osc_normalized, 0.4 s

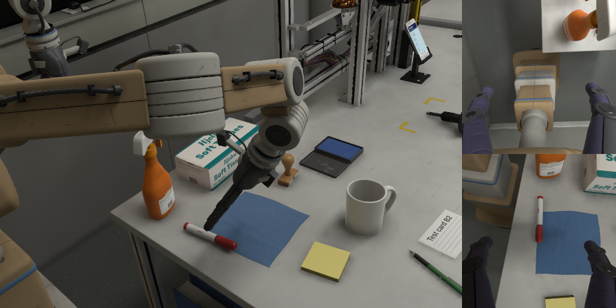R 386 -392 141, -6 50 -87, 99 12 0, 126, tips 0 -74 146, 0 73 147. L 282 -36 273, 0 0 -100, 0 -100 0, 126, tips 0 75 146, 0 -74 147. Camera -85 -869 693, 59 59 -55, 66 -75 -9

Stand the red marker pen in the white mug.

[0.000, 0.040, -0.151, 0.000, 0.000, 0.000, -0.53, 0.000, 0.077, -0.001, 0.000, -0.099, -0.001, 0.000, 0.000, 0.000, 0.000, 0.000, 0.000, -1.00, 0.000, 0.000, 0.000, 0.000, 0.000, 0.000]
